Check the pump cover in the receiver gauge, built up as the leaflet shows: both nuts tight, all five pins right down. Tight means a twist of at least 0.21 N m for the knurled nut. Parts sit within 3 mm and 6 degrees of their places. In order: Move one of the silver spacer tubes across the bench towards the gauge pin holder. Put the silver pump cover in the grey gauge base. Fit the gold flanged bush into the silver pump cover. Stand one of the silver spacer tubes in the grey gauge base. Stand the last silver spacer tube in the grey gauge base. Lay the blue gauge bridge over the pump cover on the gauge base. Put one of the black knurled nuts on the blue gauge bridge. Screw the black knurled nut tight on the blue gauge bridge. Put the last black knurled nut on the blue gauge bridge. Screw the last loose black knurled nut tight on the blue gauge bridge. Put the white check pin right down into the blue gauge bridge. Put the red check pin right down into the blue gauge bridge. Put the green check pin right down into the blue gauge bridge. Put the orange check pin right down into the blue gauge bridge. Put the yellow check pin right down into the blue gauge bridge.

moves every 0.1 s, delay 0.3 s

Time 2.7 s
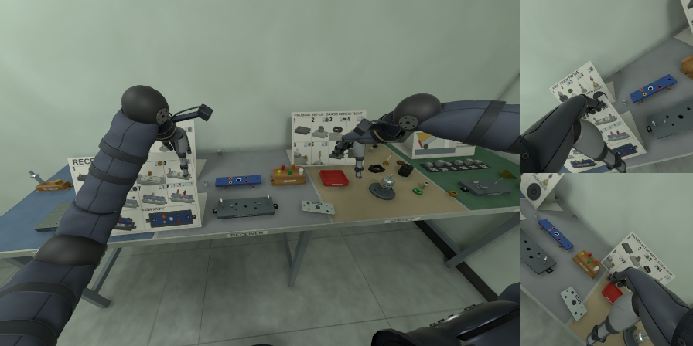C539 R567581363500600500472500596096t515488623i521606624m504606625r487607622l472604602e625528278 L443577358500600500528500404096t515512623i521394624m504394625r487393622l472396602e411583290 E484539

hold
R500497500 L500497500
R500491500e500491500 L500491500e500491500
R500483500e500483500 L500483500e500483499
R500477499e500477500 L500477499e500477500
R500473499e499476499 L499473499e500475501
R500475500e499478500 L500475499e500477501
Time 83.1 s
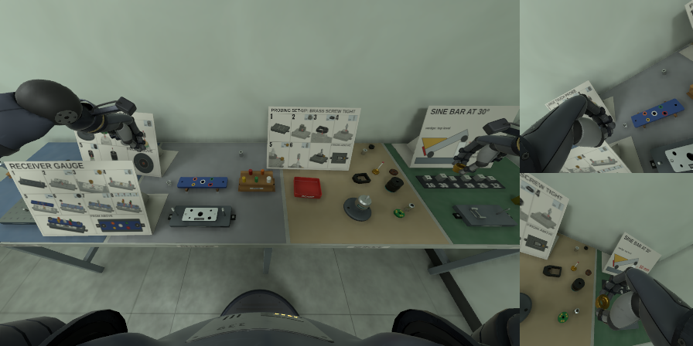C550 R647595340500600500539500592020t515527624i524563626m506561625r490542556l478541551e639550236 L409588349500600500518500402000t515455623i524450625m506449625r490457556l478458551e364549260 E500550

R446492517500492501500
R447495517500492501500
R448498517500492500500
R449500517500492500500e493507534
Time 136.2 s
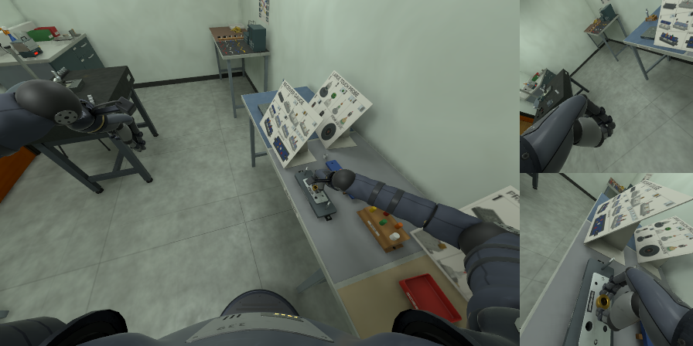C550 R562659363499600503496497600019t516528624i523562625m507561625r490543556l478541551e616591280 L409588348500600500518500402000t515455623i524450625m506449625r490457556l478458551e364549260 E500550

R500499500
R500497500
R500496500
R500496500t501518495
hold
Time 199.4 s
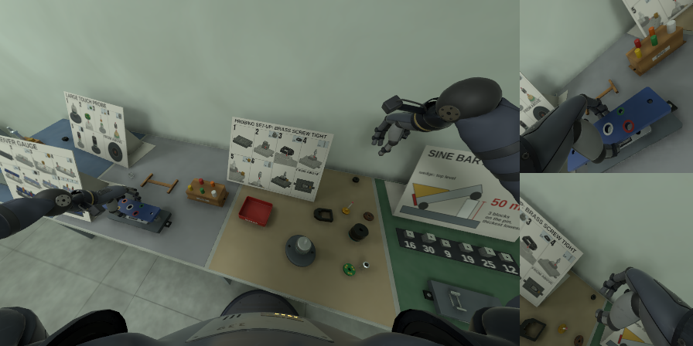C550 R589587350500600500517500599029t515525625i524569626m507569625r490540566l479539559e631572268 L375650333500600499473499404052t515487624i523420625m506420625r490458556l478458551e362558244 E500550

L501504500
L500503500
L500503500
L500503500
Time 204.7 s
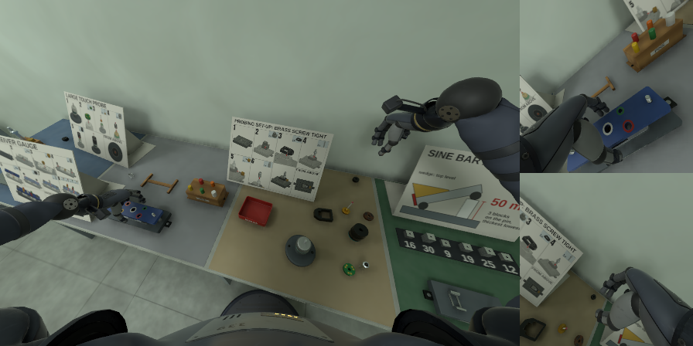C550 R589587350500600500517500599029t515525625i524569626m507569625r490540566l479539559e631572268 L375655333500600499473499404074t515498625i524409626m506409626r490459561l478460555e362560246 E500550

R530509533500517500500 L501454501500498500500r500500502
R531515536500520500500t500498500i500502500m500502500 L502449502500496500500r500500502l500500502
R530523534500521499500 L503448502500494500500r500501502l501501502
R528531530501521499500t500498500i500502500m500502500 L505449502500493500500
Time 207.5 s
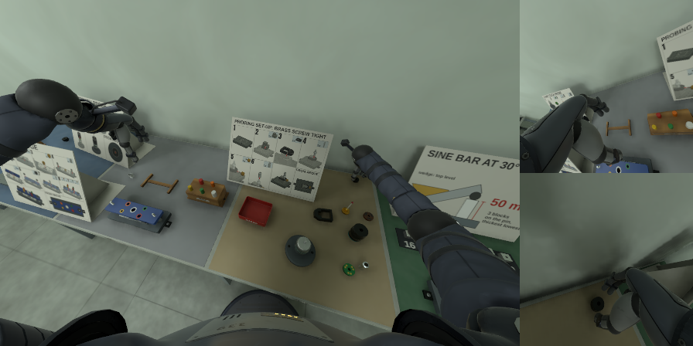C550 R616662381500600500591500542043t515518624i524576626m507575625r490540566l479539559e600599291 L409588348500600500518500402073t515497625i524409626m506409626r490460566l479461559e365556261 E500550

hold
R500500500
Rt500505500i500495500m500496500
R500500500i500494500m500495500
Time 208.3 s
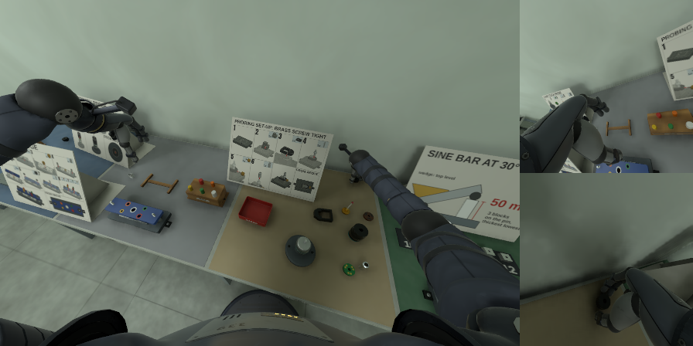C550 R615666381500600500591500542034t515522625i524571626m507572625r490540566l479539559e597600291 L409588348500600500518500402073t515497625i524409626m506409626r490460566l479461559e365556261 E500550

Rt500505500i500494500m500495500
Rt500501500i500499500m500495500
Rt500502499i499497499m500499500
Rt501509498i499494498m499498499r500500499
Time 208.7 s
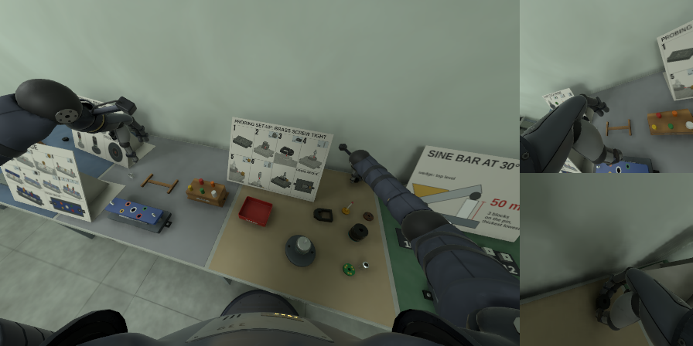C550 R615666381500600500591500542025t515526625i524565626m507566625r490540566l479539559e597600291 L409588348500600500518500402073t515497625i524409626m506409626r490460566l479461559e365556261 E500550

Rt501515496i499492498m499496498r500500497l500500498
Rt502518495i499491497m499493497l501500497
Rr500500497
R500497500i498490497r500500497l501501497
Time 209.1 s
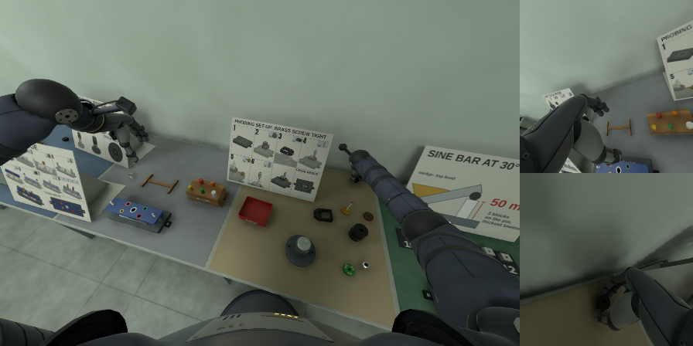C550 R615666381500600500591500542023t515527624i524564626m506565625r490540565l479539559e597600291 L409588348500600500518500402073t515497625i524409626m506409626r490460566l479461559e365556261 E500550

R500483500t502511497i498492498m500496498r500500497
R500466501r500500497l500500498e515490496
R500453499500497500500r500500497l500500498e522485495
R499447498500494501500t501513497l500500498
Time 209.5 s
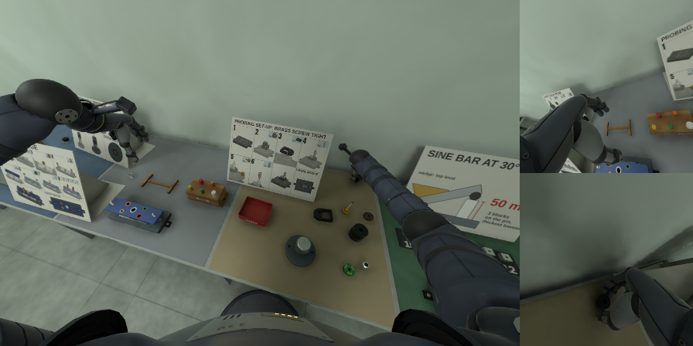C550 R615665381500600500591500542022t515528624i524564626m506564625r490540561l480539555e598600291 L409588348500600500518500402073t515497625i524409626m506409626r490460566l479461559e365556261 E500550

R498446498500491501500t501514497i499491498m500495499r500501498l500501498
R496446499500489500500t501516496i499490497m500494498
R493446499499488500500i499489497r500501499l500501499
R489446499499488500500t502516496r499501499
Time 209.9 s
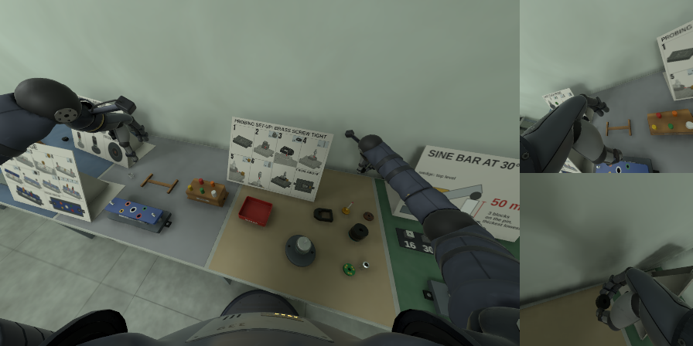C550 R615642381500600500587500549022t515527624i524564626m506564625r490540558l479540552e608593288 L409587348500600500518500402073t515497625i524409626m506409626r490460566l479461559e365556261 E500550

R484447499500487500500l500501499
R479448499500486501500e508481503
R474450498500485501500r500501499l500501499
R469455498500484500500
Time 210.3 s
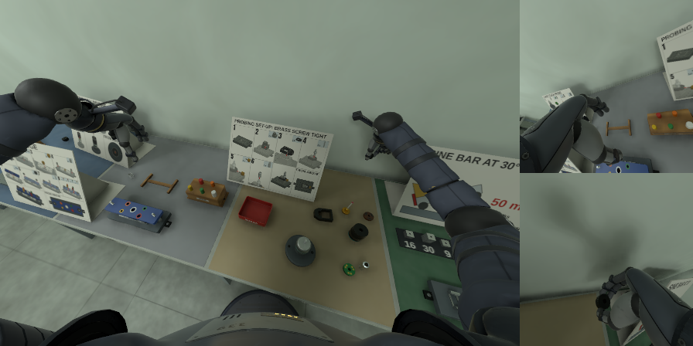C550 R611622380500600500579500562021t514528624i525564626m506564625r490541557l479541552e612588287 L409587348500600500518500402073t515497625i524409626m506409626r490460566l479461559e365556261 E500550

R462462497500484500500
R457467497500484500500
R452474496499485500500
R450480495499485500500
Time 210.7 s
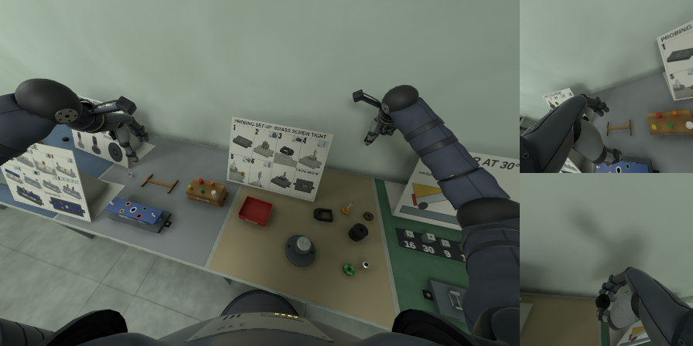C550 R599602380500600501563499578021t514528624i525564626m506564625r490542556l478542551e614581289 L409587348500600500518500402073t515497625i524409626m506409626r490460566l479461559e365556261 E500550

R447487495500485501500e486499514
R445492495500487501500e484499515
R445496495500488500500t504516496i497489497r500501500
R446498494500489500500
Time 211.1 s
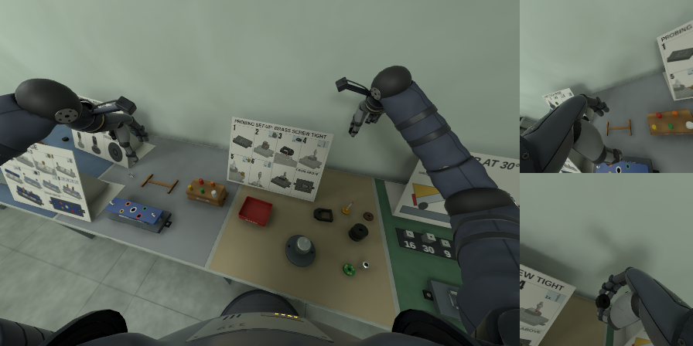C550 R579592377500600500543500590021t514528624i525564626m506564625r490542556l478542551e610579295 L409587348500600500518500402073t515497625i524409626m506409626r490460566l479461559e365556261 E500550

R446501494500490501500
R445502494500490501500
R445507493500489500500
R446511493500488500500
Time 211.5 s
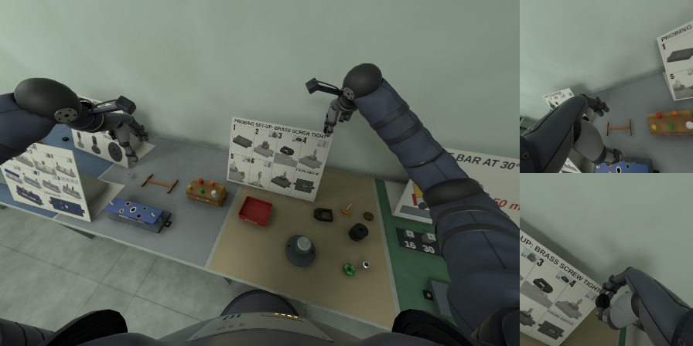C550 R555590375500600500527500596021t515528624i524564626m506563625r490543556l478542550e602580301 L409587348500600500518500402073t515497625i524409626m506409626r490460566l479461559e365556261 E500550

R448517494500487501500e477507508
R451522496500486501500t501514497i498489497m500496499
R457530497500484500500t501512497i498490497m501497499
R465536497500483500500t501514496i498489497m500496499
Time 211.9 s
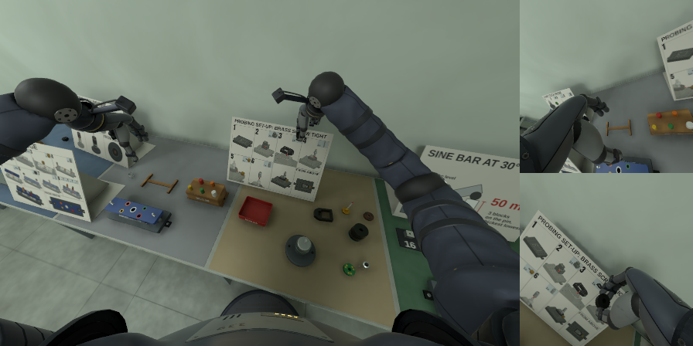C550 R532594372500600500510500599021t516528624i524564626m506563625r490543556l478542550e590582307 L409587348500600500518500402073t515497625i524409626m506409626r490460566l479461559e365556261 E500550

R476539498500485501500t501516495i498489496m500495498
R487538499500487501500
R495531499500491500500
R499521499501494500500
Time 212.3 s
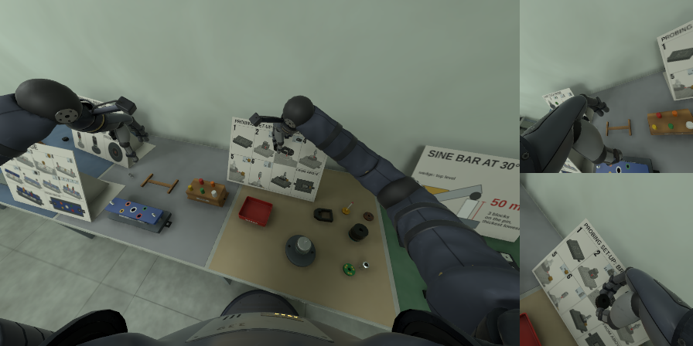C550 R513610371500600500484500599021t515528624i524564626m506564625r490543556l478542550e582590307 L409588348500600500518500402073t515497625i524409626m506409626r490460566l479461559e365556261 E500550

R500510499t503514496i499490497m500496498
R500503499500499501500t502511497i499491497m500497499
hold
hold
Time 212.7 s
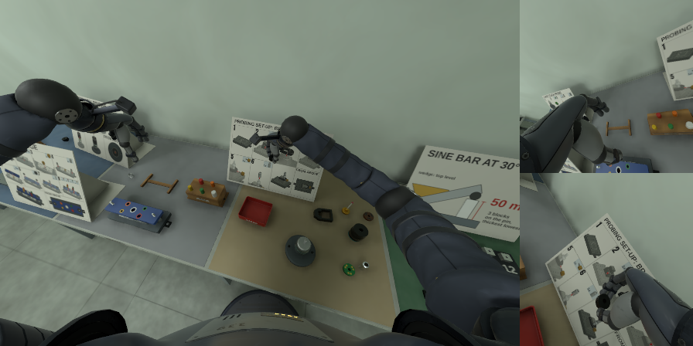C550 R512619370500600500475500597021t514528624i524564626m506563625r490543556l478542550e583594304 L409587348500600500518500402073t515497625i524409626m506409626r490460566l479461559e365556261 E500550

Rt502512497i498492498
B498500500
B495500500
hold
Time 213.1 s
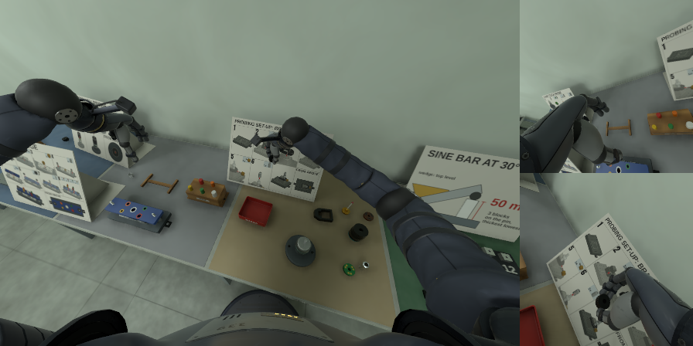C550 R512620370499600500474500597022t514527624i524564625m506564625r490543556l478542550e583594304 L409587348500600500518500402073t515497625i524409626m506409626r490460566l479461559e365556261 E500550

B499500504
B500500514
B500500526
R498500501500500499500 B500500538
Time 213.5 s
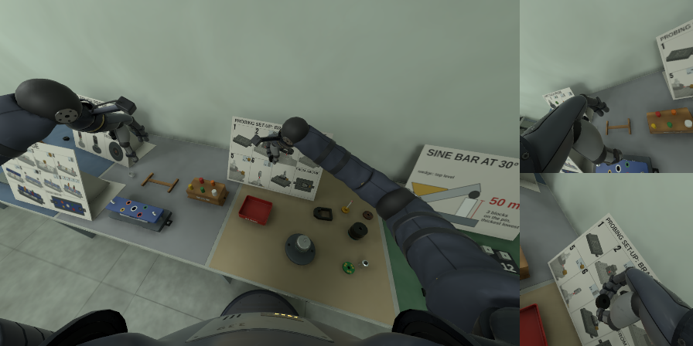C550 R512619370499600500474500597022t514527624i524564626m506564625r490543556l478542550e583594304 L409587348500600500518500402073t515497625i524409626m506409626r490460566l479461559e365556262 E500550

L497500498 B500500548
L497499497 B500500558
B500500565
R499499500 B500500571
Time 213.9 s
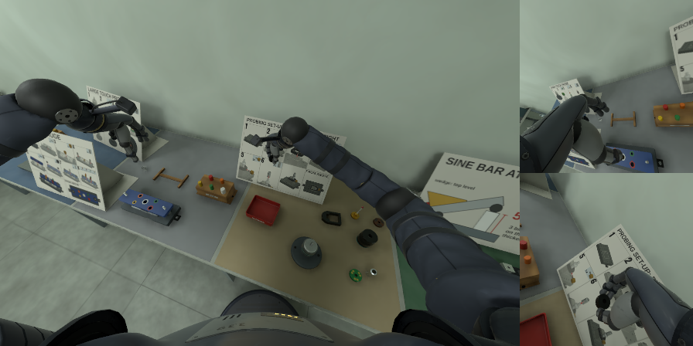C550 R511620370500600500474500597022t514527624i524564626m506564625r490543556l478542550e584594302 L409588348500600500518500402073t515497625i524409626m506409626r490460566l479461559e365556263 E500550

R499500500 L500500500 B500500575
B500500578
B500500579
B500500579
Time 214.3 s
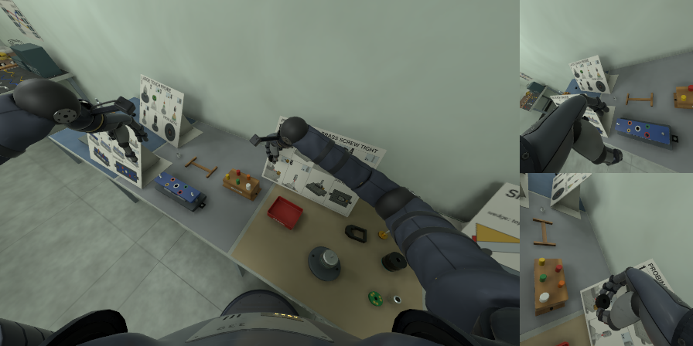C550 R511619370500600500474500597022t514527624i524564626m506564625r490543556l478542550e583594304 L409587348500600500518500402073t515497625i524409626m506409626r490460566l479461559e365556260 E500550

B500500576
B500500571
B500500565
B500500557
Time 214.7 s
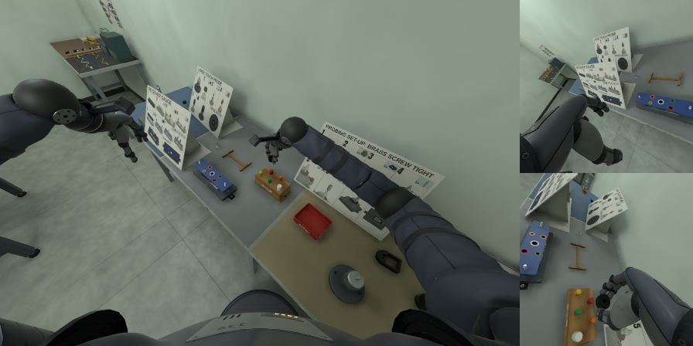C550 R511619370500600500474500597022t514527624i524564626m506564625r490543556l478542550e585594302 L409587348501600500518500402073t515497625i524409626m506409626r490460566l479461559e366556264 E500550

B500500548
R502499500 B500500537
L502500500 B500500527
L503500501 B500500515
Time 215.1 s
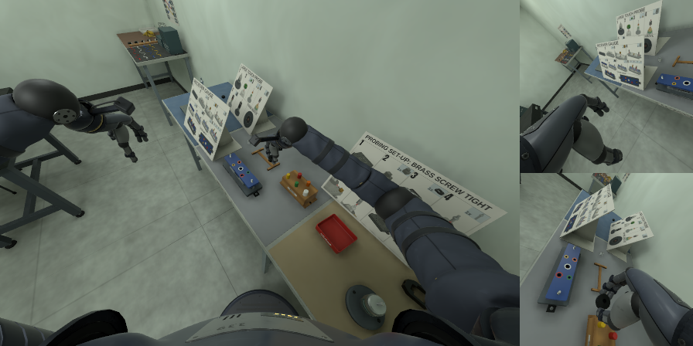C550 R511619370500600500475500597022t514527624i524564626m506564625r490543556l478542550e584594303 L409588348501600500518500402073t515497625i524409626m506409626r490460566l479461559e366556263 E500550

R502500500 L503499501
hold
Rt502513497i498490497
Rt502515497i498489497m500496499 L500500500
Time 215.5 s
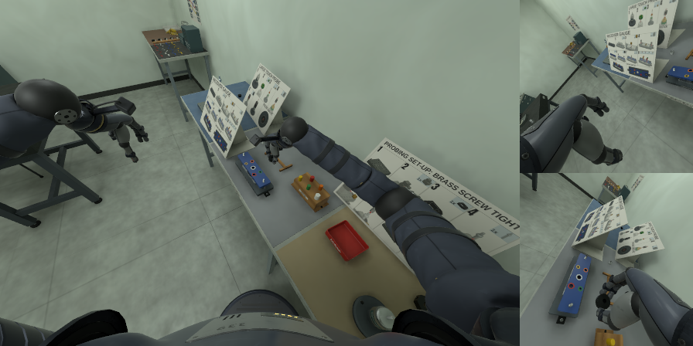C550 R512619370500600500475500597021t514528624i524564626m506564625r490543556l478542550e583594304 L409588348501600500518500402073t515497625i524409626m506409626r490460566l479461559e365556261 E500550

R500500499t502516495m500495498
hold
Rt502516495i499488496
hold
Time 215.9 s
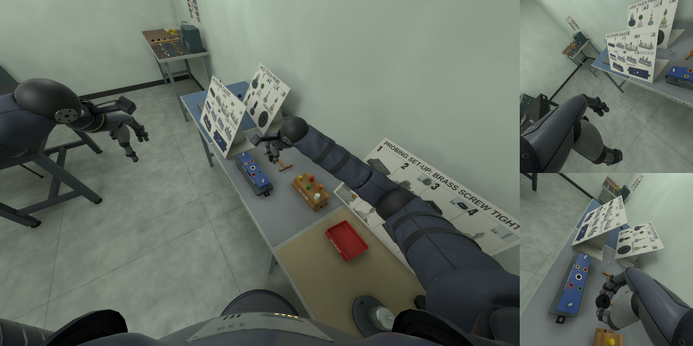C550 R512619370500600500474500597021t514528624i523564626m506564625r490543556l478542550e583594304 L409587348500600500518500402073t515497625i524409626m506409626r490460566l479461559e365556261 E500550

hold
hold
R488505497
R477512494500499500500
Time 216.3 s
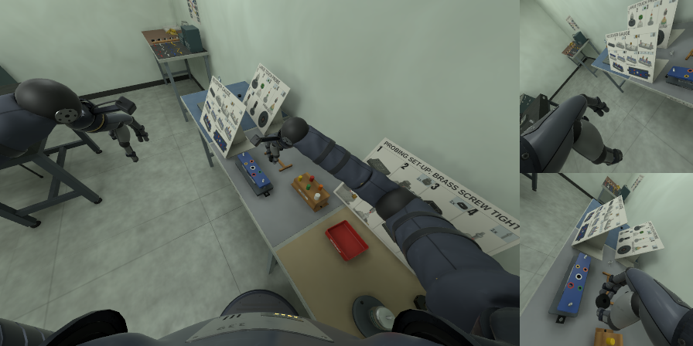C550 R512620370500600500475500597021t514528624i524564626m506563625r490543556l478542550e583594304 L409587348500600500518500402073t515497625i524409626m506409626r490460566l479461559e365556261 E500550

R477525495
R484535497
R492537498t503513497i497490497m500496499
R498532499501499500500t503512498m501497499
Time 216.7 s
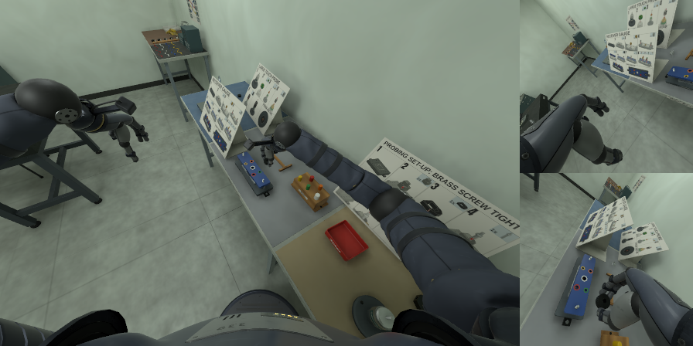C550 R506623369500600500474500596021t514528624i525564626m506563625r490543556l478542550e580596304 L409587348500600500518500402073t515497625i524409626m506409626r490460566l479461559e365556261 E500550

R501524500t504513497m500496499
R501516500t503512497i499491497m500498499
R500508500t502512497
hold
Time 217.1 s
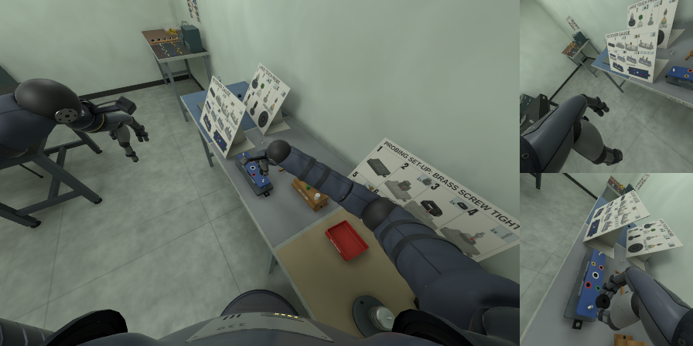C550 R503638368500600500473500596021t514527624i523564626m506563625r490543556l478542550e577602301 L409587348500600500518500402073t515497625i524409626m506409626r490460566l479461559e365556261 E500550

R500500499t501512497
hold
hold
hold
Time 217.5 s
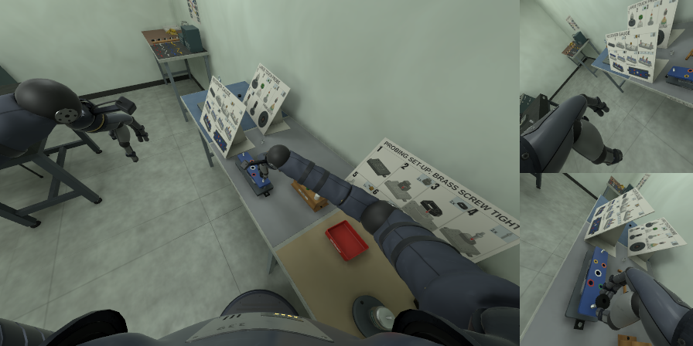C550 R503641368500600500473500596021t515527624i524564626m506564625r490543556l478542550e577603300 L409587348500600500518500402073t515497625i524409626m506409626r490460566l479461559e365556261 E500550

R501505501
R502510501
R501511500
R501509500
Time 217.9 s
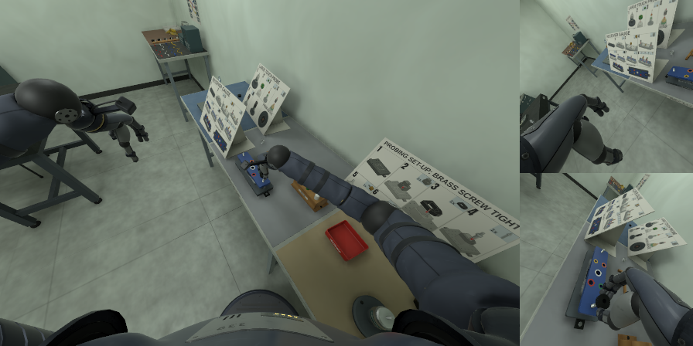C550 R503641368500600501473499596021t514527624i524564626m506564625r490543556l478542550e577603300 L409587348500600500518500402073t515497625i524409626m506409626r490460566l479461559e365556261 E500550

R500505500
hold
hold
hold
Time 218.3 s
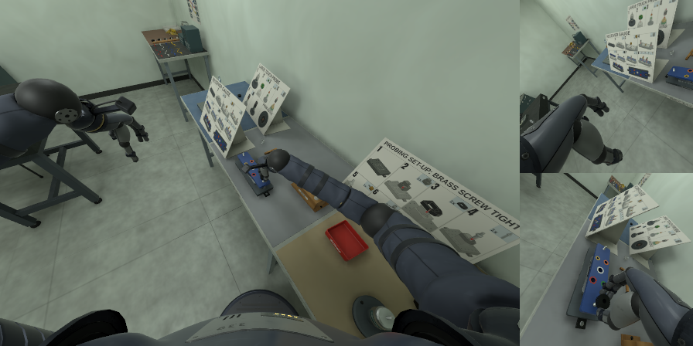C550 R503646368500600500473500596021t514527624i524564626m506564625r490543556l478542550e576605299 L409587348500600500518500402073t515497625i524409626m506409626r490460566l479461559e365556261 E500550

R501500500
R501502500
R501504500500501500500
R501504500500503500500
R500504500500508500500e496501500
R500505500500513500500
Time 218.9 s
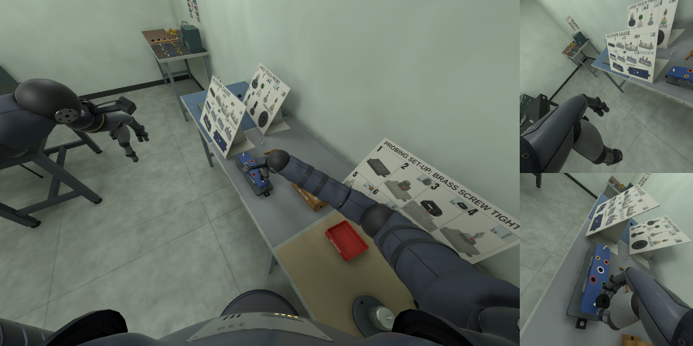C550 R504646368500600501473500596021t514527624i524564626m506564625r490543556l478542550e577605298 L409587348500600500518500402073t515497625i524409626m506409626r490460566l479461559e365556261 E500550

R500505500500516500500t502513497m500497499
R500504499500517500500t502512497
R500504499500517500500
R500504500500517500500
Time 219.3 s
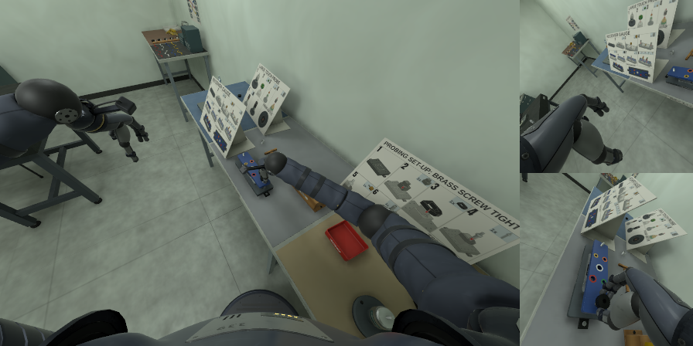C550 R504648369500600500484500599021t514527624i524564625m506564625r490543556l478542550e575606298 L409587348500600500518500402073t515497625i524409626m506409626r490460566l479461559e365556261 E500550

R501504500500513499500
R501503499500507499500t503514496
R501503500t504515496i498490497m500496499
R501503500t504517496i498489497
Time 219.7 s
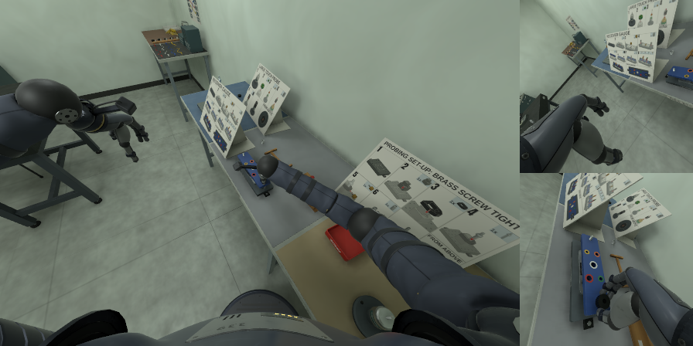C550 R503650368500600500509500600021t514527624i524564625m506563625r490543556l478542550e568609297 L409588348500600500518500402073t515497625i524409626m506409626r490460566l479461559e365556261 E500550

hold
R500500500500500500500
hold
hold
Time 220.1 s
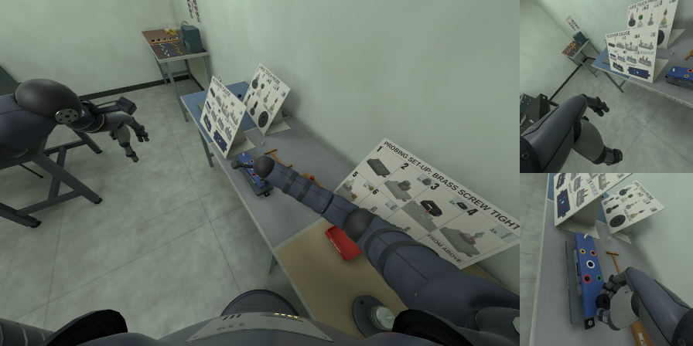C550 R503650368500600501515499599021t514528624i524564625m506563625r490543556l478542550e567609298 L409588348500600500518500402073t515497625i524409626m506409626r490460566l479461559e365556261 E500550

hold
R500500500
hold
hold
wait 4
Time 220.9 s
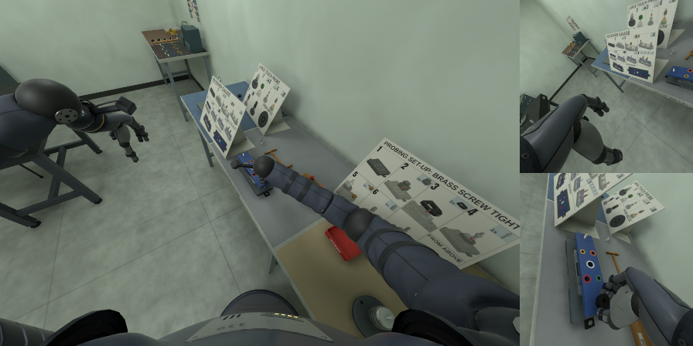C550 R503650368500600501515499599021t514528625i524564626m506563625r490543556l478542550e566609297 L409587348500600500518500402073t515497625i524409626m506409626r490460566l479461559e365556261 E500550

hold
R500501500499495500500t503513496i498490497
R500503501499491500500t501505499i499496499m500499499
R500503501500488500500t500499500i500501500m500501500
R500502500500485501500t499499500i500502500m500503500
R500502500499484501500t500498500i500504500m500504501
R499501500499485500500t500497500i500504500m500504500
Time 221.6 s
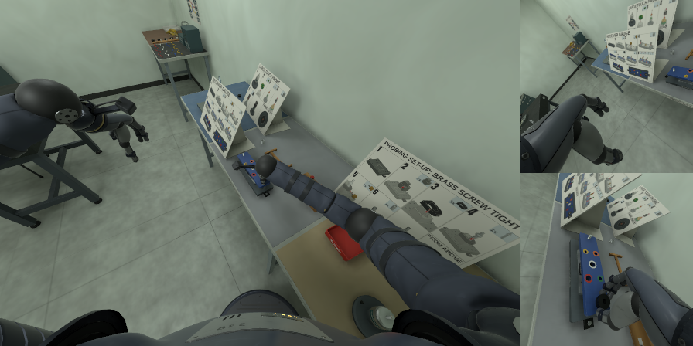C550 R503650369500600500507500600022t515527625i524564626m506563625r490543556l478542550e568609298 L409587348500600500518500402073t515497625i524409626m506409626r490460566l479461559e365556261 E500550

R499500500500487500500t500497500i500503500
R499499500500488500500t500499500i500502500r500499502l500499501
R500499500500491500500r500500504l500498505
R499499498500494501500r500499504l500499504
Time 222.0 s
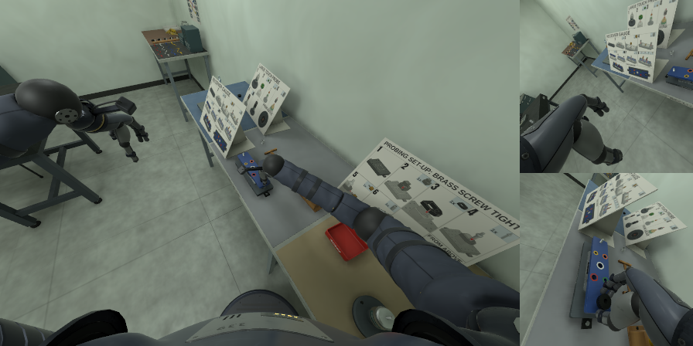C550 R503651368500600499484501599029t514524625i524569626m506568625r490543556l478542550e573608297 L409588348500600500518500402073t515497625i524409626m506409626r490460566l479461559e365556261 E500550

R491499490t501501500r500498506l501498504
R487498485500499500500i500499500r500498505l501499504
R509499493m500499500r500498503l501499504
R533500507r500500502e525493497
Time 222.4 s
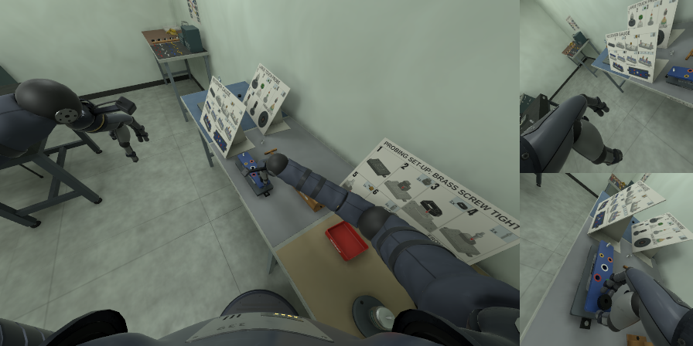C550 R502650368500600499473500596031t514523625i524570626m506569625r490542560l478540554e575607297 L409588348500600500518500402073t515497625i524409626m506409626r490460566l479461559e365556261 E500550

R530501521m500492499
R509501526i498495499m500495499
R476499514m500499500r500500501
R458500496m500501500l500500501
